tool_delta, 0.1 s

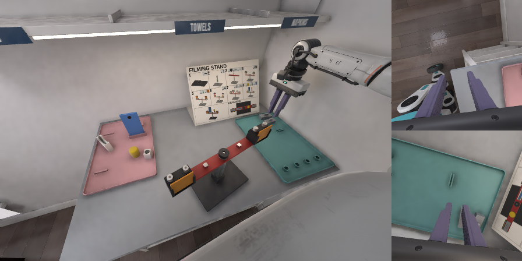R 369 378 498, 0 100 -1, -41 1 91, 22. L -405 303 -16, 0 100 0, -25 0 97, 45. Base. Head -25 45. Camera 1360, 0 71 71, 100 0 0

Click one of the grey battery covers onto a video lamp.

R473510511500500500500 L500500500 B500500500
